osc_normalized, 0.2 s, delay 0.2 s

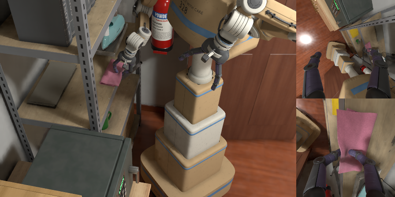R 327 -260 969, 24 -29 -93, 65 -66 38, 14, tips 0 -16 146, 0 15 147. L 350 338 1411, 22 -34 -91, 29 -87 39, 126, tips 0 75 146, 0 -74 147. Camera 1008 1009 2200, -40 -59 -70, -83 55 1

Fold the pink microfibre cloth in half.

[-0.005, 0.006, 0.010, 0.000, 0.000, 0.000, 0.98, 0.000, 0.015, 0.000, 0.000, -0.012, 0.001, 0.000, 0.000, 0.000, 0.000, 0.000, 0.000, -1.00, 0.000, 0.000, 0.000, 0.000, 0.000, 0.000]
